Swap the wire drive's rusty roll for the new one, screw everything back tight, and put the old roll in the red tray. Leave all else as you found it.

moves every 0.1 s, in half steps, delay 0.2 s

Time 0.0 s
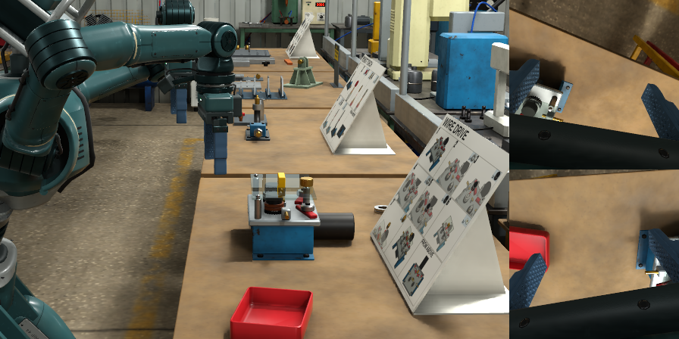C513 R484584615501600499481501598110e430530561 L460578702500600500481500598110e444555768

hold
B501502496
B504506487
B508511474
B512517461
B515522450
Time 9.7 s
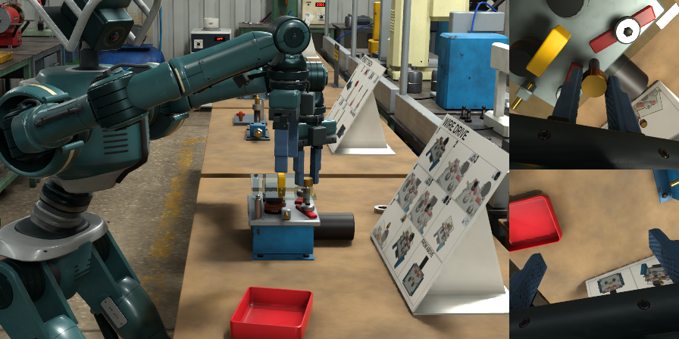C513 R515582608500600499519501598110e445552596 L529607674500600500587500549025e518561747

L502498501500452500500
L500498500500404500500
L500498500500390500500e496484498
L500498500500388500500e496480498
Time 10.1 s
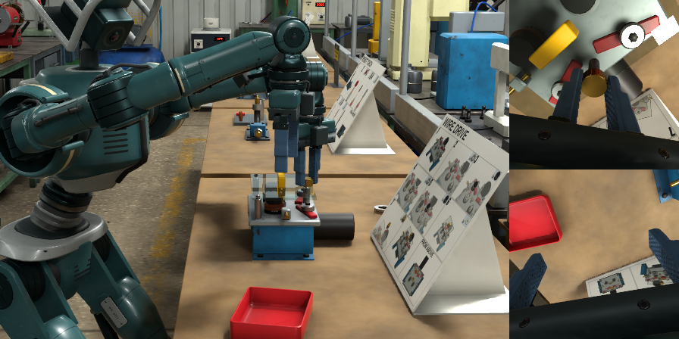C513 R515582608500600499519501598110e445552596 L529607674500600500572500569024e518561747

L500498500500388500500
L498498499500388500500
L499498497500388500500
L499496497500388500500
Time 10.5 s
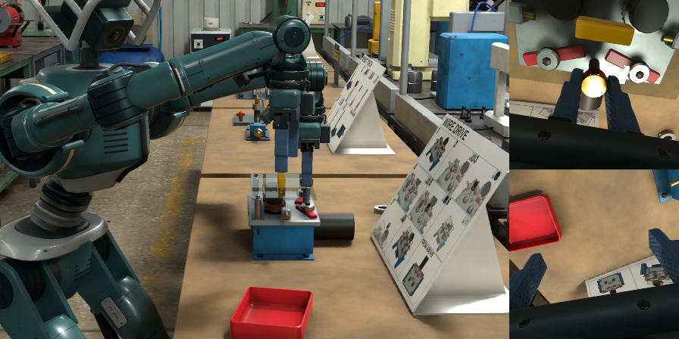C513 R515582608500600499519501598110e445552596 L528607674500600500495500600024e517557747

L499496497500390500500e495482498
L498496499500388500500e494480499
L498496499500386500500e494484499
L499496497500388500500e495484498
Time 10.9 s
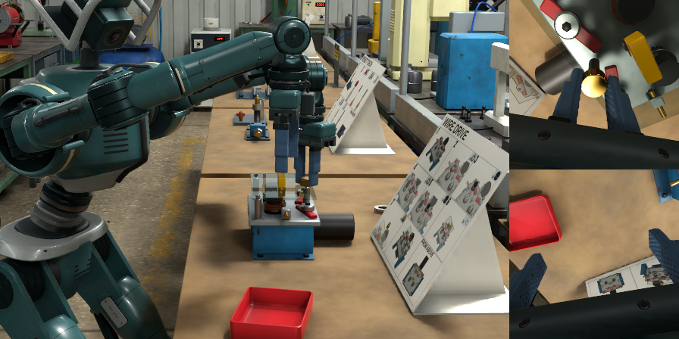C513 R515582608500600499519501598110e445552596 L527607673500600500421500561024e517555747

L499496497500388500500e495484498
L499496497500388500500e496484500
L499496497500388500500e494484499
L499496497500388500500e494482499
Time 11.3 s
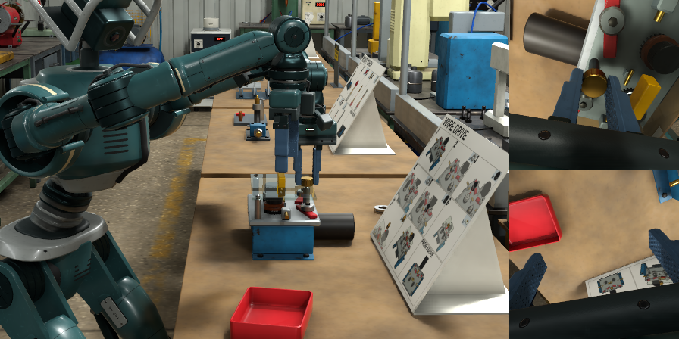C513 R515582608500600499519501598110e445552596 L527607672500600500402500479024e516552746

L499496497500388500500e492482499
L501496498500388500500e492480499
L501496498500388500500e492480499
L501496498498388499500e490480498
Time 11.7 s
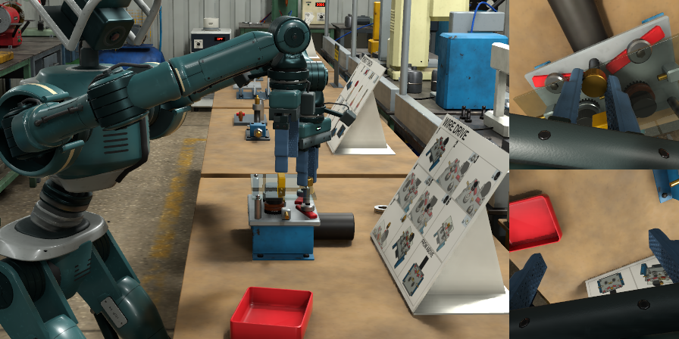C513 R515582608500600499519501598110e445552596 L528607671500600500452500412024e514548746

L501496498500388500500
L499496497500388500500
L499496497500386500500
L498496499500388500500
